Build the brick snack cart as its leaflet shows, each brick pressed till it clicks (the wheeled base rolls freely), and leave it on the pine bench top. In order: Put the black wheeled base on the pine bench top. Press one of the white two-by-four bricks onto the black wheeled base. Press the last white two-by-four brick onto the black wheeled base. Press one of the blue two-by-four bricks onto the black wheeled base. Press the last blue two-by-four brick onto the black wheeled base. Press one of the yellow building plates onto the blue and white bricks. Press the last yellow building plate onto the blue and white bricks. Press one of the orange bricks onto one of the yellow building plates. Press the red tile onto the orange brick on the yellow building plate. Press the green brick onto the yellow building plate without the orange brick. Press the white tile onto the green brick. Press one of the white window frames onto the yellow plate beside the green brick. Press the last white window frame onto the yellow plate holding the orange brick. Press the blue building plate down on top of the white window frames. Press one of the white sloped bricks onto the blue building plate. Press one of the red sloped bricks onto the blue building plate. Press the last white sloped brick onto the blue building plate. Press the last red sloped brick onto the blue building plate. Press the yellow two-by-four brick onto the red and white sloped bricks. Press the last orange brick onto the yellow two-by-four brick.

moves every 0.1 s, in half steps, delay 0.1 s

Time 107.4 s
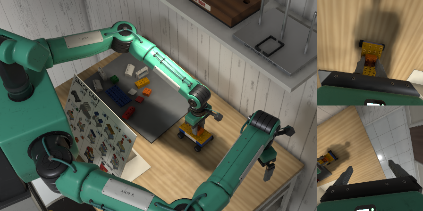C551 R554820443500600500543500410110e494769372 L511880523500600500429500429030e439792573

L497504502
hold
hold
L494504501
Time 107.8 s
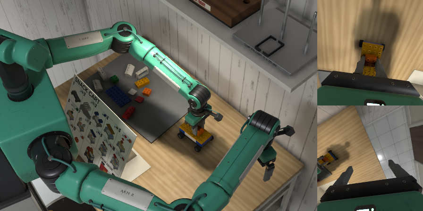C551 R554820443500600500543500410110e494769372 L511880523500600499429499429030e439792573

hold
L493506499
hold
L493512499
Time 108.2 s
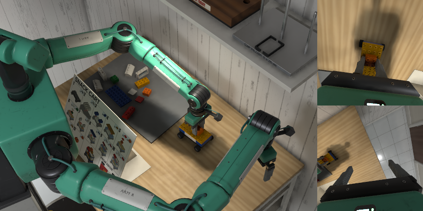C551 R554820444500600500543500410110e494769372 L511881523500600500429500429030e439792573

L496516500
L496520500
L496520500
L494522501
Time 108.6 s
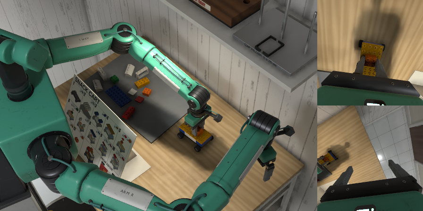C551 R554820443500600500543500410110e494769372 L511881522500600500429500429030e439793572

L494522501
hold
hold
L494510501
